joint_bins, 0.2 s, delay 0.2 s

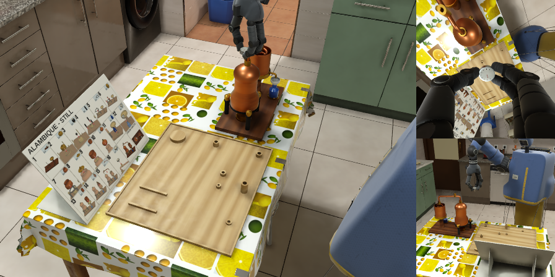R joints 139 26 -121 107 -71 40 -4, 698 -104 392, -1 1 -100, -98 17 1, 22, tips 0 -23 176, 15 21 178, -15 23 178. Torso joints 581. Base. Camera -27 792 1046, 52 -53 -67, -71 -71 0

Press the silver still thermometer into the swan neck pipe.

129 131 119 120 127 129 94 12 128 128 128 128 128 128 128 128 128 128 128 128 128
